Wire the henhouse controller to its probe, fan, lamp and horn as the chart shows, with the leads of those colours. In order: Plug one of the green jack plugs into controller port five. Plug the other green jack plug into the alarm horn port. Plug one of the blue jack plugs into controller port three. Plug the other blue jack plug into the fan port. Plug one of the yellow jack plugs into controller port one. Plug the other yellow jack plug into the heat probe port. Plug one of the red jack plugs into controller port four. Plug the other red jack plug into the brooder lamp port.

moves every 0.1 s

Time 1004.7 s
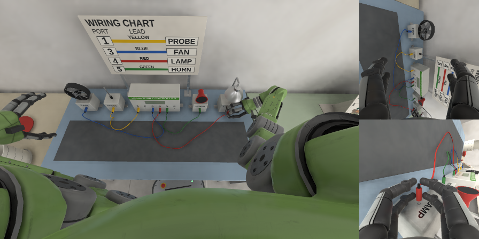C563 R571682354424564491436423500012t519485646i518513645m482516646r482483646e576620299 L374607308500571571503429571126t518574647i518426647m482426647r482574647e424619247 E491563

R499499489m500506501r500495500
R499500489i500503500m500502500r500498500
R499500492i500498500m500499500
Rr500501500
hold
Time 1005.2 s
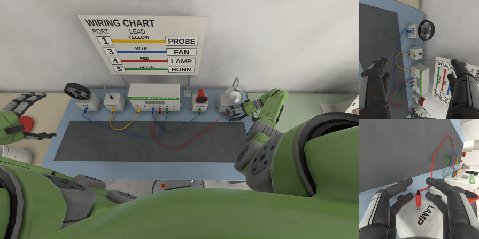C563 R571682351424564491436423500026t519480647i518521646m482521647r482479646e574622296 L374607308500571571503429571126t518574647i518426647m482426647r482574647e424619247 E491563

Rt500503500m500497500r500502500
Rt500505500i500496500m500495500r500504500
R500499499r500504500
Rr500504500
Rt500502499m500497499
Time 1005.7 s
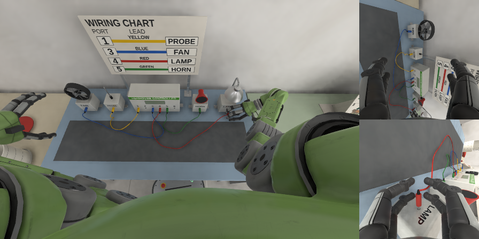C563 R571682351424564491436423500017t519485647i518517646m482516647r482484646e574622296 L374607308500571571503429571126t518574647i518426647m482426647r482574647e424619247 E491563

Rt500506498i500493498m500492497r500507498
Rt500501500i500500501m500499500r500501500
Rt500498501i500499501m500501501
Rm500503501
Rm500502501
hold
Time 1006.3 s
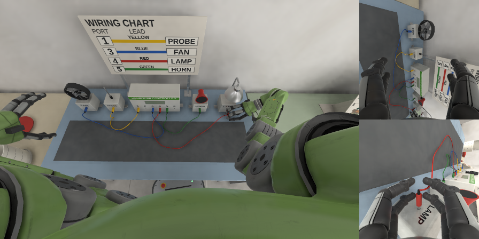C563 R571682351424564491436423500015t519484647i518515647m482516647r482484646e574622296 L374607308500571571503429571126t518574647i518426647m482426647r482574647e424619247 E491563

Rt500503500i500497500m500498500r500502500
Rt500505500i500495500m500495500r500505500
R499500499t500505500i500494500r500500501
Rt500505500i500494500m500495500r500499500
Rt500505500i500494500m500500499
Rt500505500i500494500r500500499
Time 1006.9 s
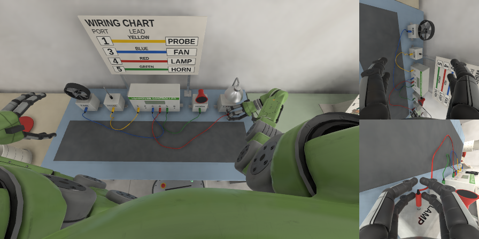C563 R570682351424564491436423500001t519491647i518508647m482512647r482484647e574622296 L374607308500571571503429571126t518574647i518426647m482426647r482574647e424619247 E491563

Rt500502499i500496498m500495498r500506498
Rt500509495i500485492m500482493r500518493
Rt500518488i500473482m500470484r500531484
Rt500525483i500465474m500462475r500539476
Rt500524484i500466475
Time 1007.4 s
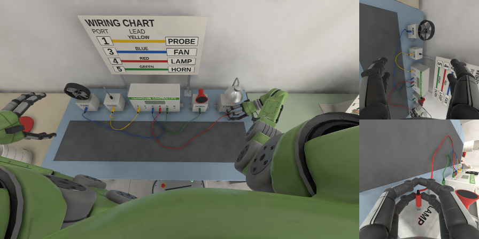C563 R570682351424564491436423500000t519495645i518505645m482510646r482486646e574622296 L374607308500571571503429571126t518574647i518426647m482426647r482574647e424619247 E491563

R500499500t500523486
R500499502t500523486
R500499503
R500499505
R499499506
